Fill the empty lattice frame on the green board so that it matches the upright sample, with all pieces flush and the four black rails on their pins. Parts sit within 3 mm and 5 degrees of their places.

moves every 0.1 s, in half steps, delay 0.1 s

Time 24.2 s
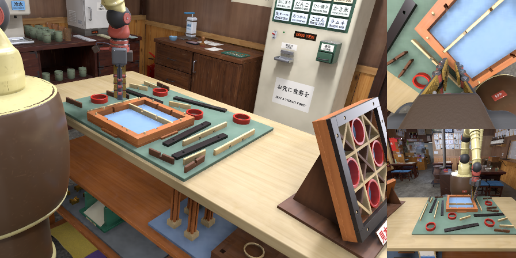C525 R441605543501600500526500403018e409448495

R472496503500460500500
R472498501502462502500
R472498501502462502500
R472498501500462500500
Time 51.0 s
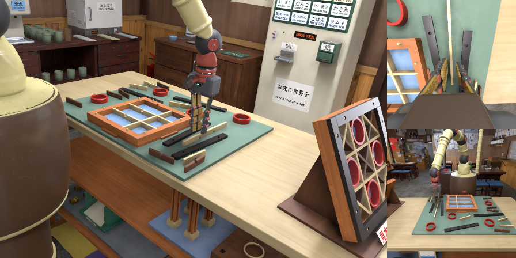C525 R518612498501600500576500435022e452464475

R496496500
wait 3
R502496506
R506496512
R513498520
R517502524
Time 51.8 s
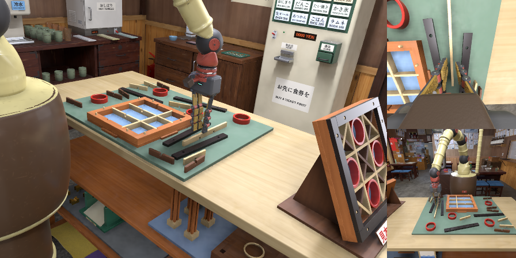C525 R520612500501600500576500435022e453465476

R517508524
R514512518
R506514510
R500514502
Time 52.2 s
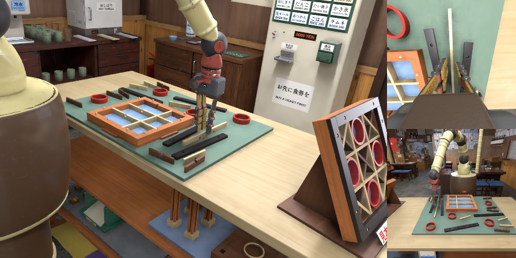C525 R523615504500600500576500435022e456469479

R496512498
R498506498
hold
hold
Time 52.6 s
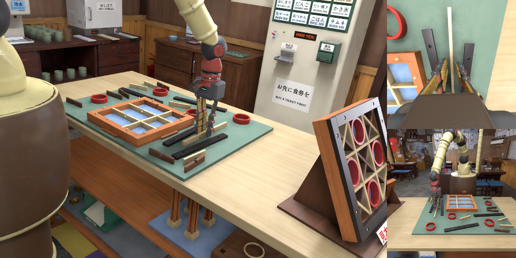C525 R523617504500600500576500435022e457470479

R498496500500500500478
hold
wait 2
R496496500
hold
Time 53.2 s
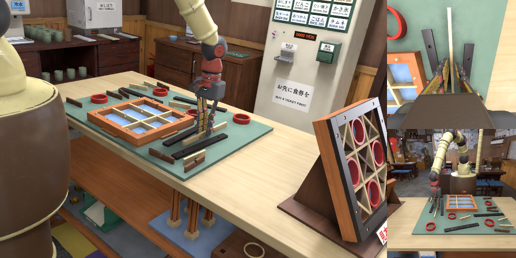C525 R523617504500600500576500435009e457470479

hold
hold
hold
hold
